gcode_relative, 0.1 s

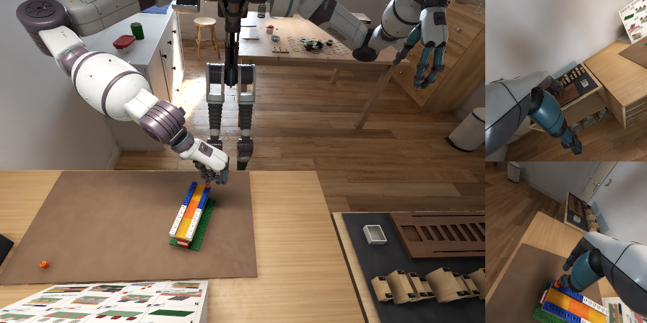R 679 -81 144, 0 -1 -100, 26 96 -1, 2, tips 21 42 153, 24 75 155, 9 54 93. L 455 544 412, 0 0 -100, -100 0 0, 119, tips 21 13 152, 30 -130 154, 6 -130 154. Base. Camera 1140 -51 748, -66 9 -74, 6 100 6

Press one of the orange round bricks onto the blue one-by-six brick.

T1 G91 G1 X-0.3 Y0.1 Z3.3 A0.0 B0.0 C0.0 S2.1
